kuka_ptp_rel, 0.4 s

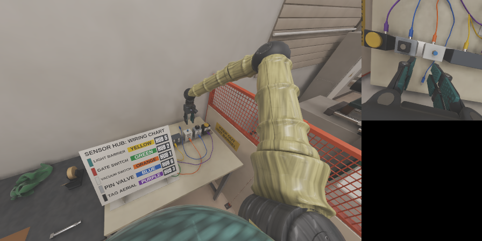R joints 123 40 24 91 -56 -53 28, 778 -413 1034, -6 1 -100, 9 100 0, 39. Torso joints 819. Base. Camera 127 -37 1676, 69 -32 -65, -42 -91 0

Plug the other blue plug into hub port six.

PTP_REL {A1 -11.29, A2 -5.90, A3 4.90, A4 -14.11, A5 5.09, A6 -1.75, A7 -2.40}
